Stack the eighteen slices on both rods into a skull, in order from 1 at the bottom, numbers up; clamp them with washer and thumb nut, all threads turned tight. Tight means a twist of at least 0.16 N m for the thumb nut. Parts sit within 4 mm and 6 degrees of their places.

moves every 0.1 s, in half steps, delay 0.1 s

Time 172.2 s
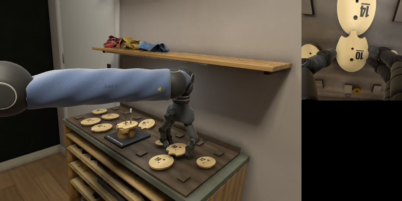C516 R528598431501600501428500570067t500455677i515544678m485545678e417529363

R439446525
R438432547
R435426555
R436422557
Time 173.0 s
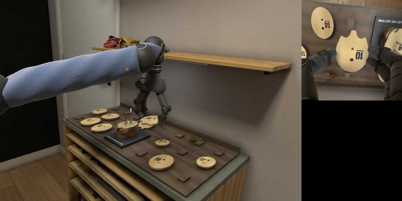C516 R501573444501600501428500570067t500455677i515544678m485545678e396535381

R429474565
R433486559
R437492554
R446496546
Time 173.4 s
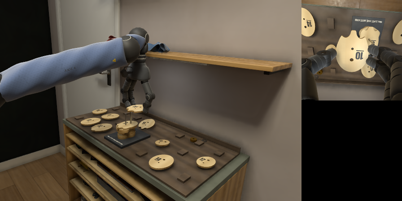C516 R487567458500600500428500570067t500455677i515544678m485545678e388535387

R459500535
R475506521
R485510510
R494506501
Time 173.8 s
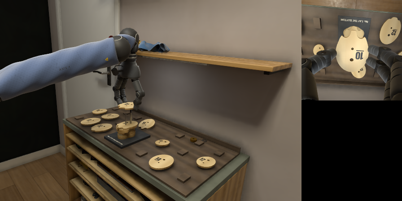C516 R479568466500600500428501570067t500455677i515544678m485545678e384536390

hold
R497496499
hold
hold
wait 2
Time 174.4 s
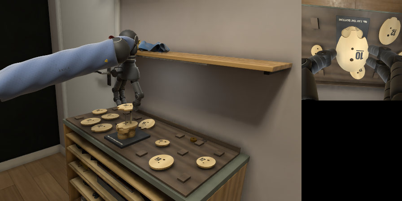C516 R478570466500600500428500570067t500455677i515544678m485545678e383536389

R499498498
hold
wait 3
R496496497502502499500
hold
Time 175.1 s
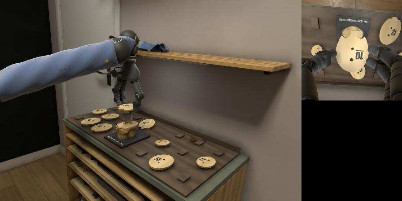C516 R478570466500600500428500570067t500455677i515544678m485545678e383536389

R497500499
R498504501
R497506499
R496504500
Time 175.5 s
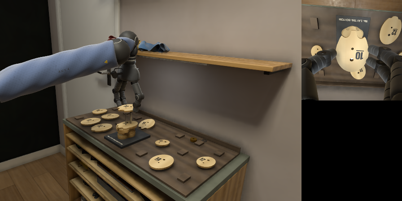C516 R479571466500600501429500570067t500455677i515544678m485545678e383537389

hold
hold
hold
R497506499
R497514499
